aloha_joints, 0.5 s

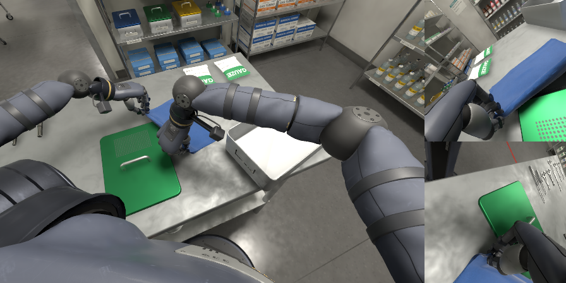R joints 79 -14 -93 78 -89 71 113, 362 223 47, 38 3 -92, -84 43 -33, 0, tips 15 38 125, 22 50 126, 4 49 127, -13 47 121, -28 49 109. L joints -30 72 22 109 90 -43 -24, 454 421 46, 14 -8 -99, -87 46 -16, 0, tips 15 -33 124, 22 -46 124, 4 -45 124, -12 -47 122, -28 -49 109. Torso joints 740. Camera 115 27 539, 51 21 -83, 38 -93 0
[-0.529, 1.250, 0.383, 1.904, 1.564, -0.748, -0.424, 0.00, 0.015, -0.033, 0.124, 0.022, -0.046, 0.124, 0.004, -0.045, 0.124, -0.012, -0.047, 0.122, -0.028, -0.049, 0.109, 1.377, -0.249, -1.616, 1.368, -1.558, 1.241, 1.967, 0.00, 0.015, 0.038, 0.125, 0.022, 0.050, 0.126, 0.004, 0.049, 0.127, -0.013, 0.047, 0.121, -0.028, 0.049, 0.109, 0.740]

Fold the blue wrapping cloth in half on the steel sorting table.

[-0.535, 1.244, 0.393, 1.906, 1.564, -0.754, -0.428, 0.00, 0.017, -0.043, 0.121, 0.021, -0.041, 0.122, 0.004, -0.045, 0.123, -0.012, -0.048, 0.122, -0.028, -0.050, 0.109, 1.376, -0.250, -1.618, 1.369, -1.559, 1.240, 1.969, 0.00, 0.016, 0.053, 0.120, 0.021, 0.043, 0.123, 0.004, 0.044, 0.124, -0.013, 0.047, 0.121, -0.028, 0.050, 0.109, 0.740]
